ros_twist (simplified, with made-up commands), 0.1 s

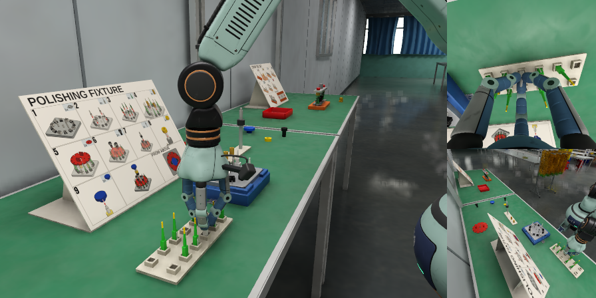R 429 162 45, 0 0 -100, 65 76 0, 2, tips 0 -10 147, 8 5 146, -8 4 147. Base. Camera 174 649 347, 39 -88 -29, -91 -41 0

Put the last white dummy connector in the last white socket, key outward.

twist: {linear: {x: -0.001, y: 0.000, z: 0.080}, angular: {x: 0.00, y: 0.00, z: 0.00}}
gripper: {position: 0.000}
thumb: {thumb_x: 0.000, thumb_y: 0.000, thumb_z: 0.000}
index: {index_x: 0.000, index_y: 0.000, index_z: 0.000}
middle: {middle_x: 0.000, middle_y: 0.000, middle_z: 0.000}
cmd_vel: {linear: {x: 0.000, y: 0.000}, angular: {z: 0.00}}
